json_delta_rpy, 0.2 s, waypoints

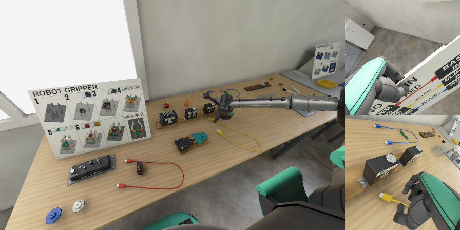R 468 -480 24, 8 4 -100, 41 -91 -1, 13, tips 18 27 106, 18 67 107, 7 43 74, -10 40 66, -22 40 59. L 104 623 380, -7 -14 -99, -45 -88 15, 0, tips 14 -38 124, 19 -51 125, 4 -51 124, -13 -50 122, -27 -54 109. Base. Camera 111 -32 534, 66 -29 -69, -38 -93 3

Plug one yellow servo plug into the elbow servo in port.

{"right": {"position": {"x": 2.9, "y": 0.5, "z": -4.8}, "rotation": {"roll": 0.0, "pitch": 0.0, "yaw": 2.8}, "thumb": {"thumb_x": -0.1, "thumb_y": 0.1, "thumb_z": 0.1}, "index": {"index_x": -0.6, "index_y": -0.2, "index_z": 0.2}, "middle": {"middle_x": 0.0, "middle_y": 0.1, "middle_z": -0.7}, "ring": {"ring_x": -0.1, "ring_y": 0.3, "ring_z": 0.0}, "little": {"little_x": 0.5, "little_y": 0.2, "little_z": -0.3}}, "left": {"position": {"x": 0.0, "y": -0.4, "z": 1.0}, "thumb": {"thumb_x": 2.0, "thumb_y": -17.4, "thumb_z": -7.0}, "index": {"index_x": 0.4, "index_y": 13.8, "index_z": -6.0}, "middle": {"middle_x": 0.2, "middle_y": 2.5, "middle_z": -1.4}, "ring": {"ring_x": 0.4, "ring_y": 2.0, "ring_z": -0.9}, "little": {"little_x": 0.1, "little_y": 0.1, "little_z": 0.0}}}
